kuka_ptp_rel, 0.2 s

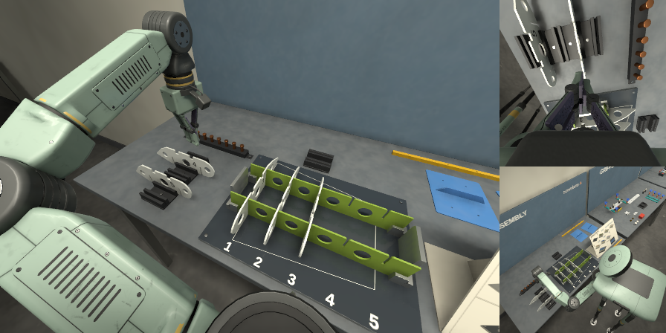R joints -85 109 71 91 69 108 101, 627 293 148, 0 0 -100, 92 -39 0, 0. Torso joints 574. Base. Head 15 43. Camera 236 22 458, 70 19 -69, 26 -97 0

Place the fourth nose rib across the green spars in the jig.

PTP_REL {A1 -0.10, A2 -0.66, A3 1.26, A4 -1.02, A5 1.26, A6 -0.81, A7 -0.68}
GRIP(24.0)
